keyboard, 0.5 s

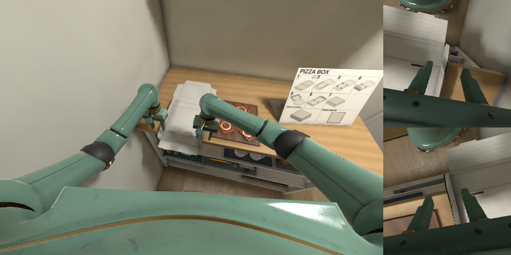R 61 565 317, -5 99 -13, -97 -1 24, 50. L -177 565 374, -2 99 -14, -97 1 23, 50. Base. Camera 1512, 0 83 55, 100 0 0

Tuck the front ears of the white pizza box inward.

R> a3 f8 s2 k1 x4 L> d2 f7 s3 x4
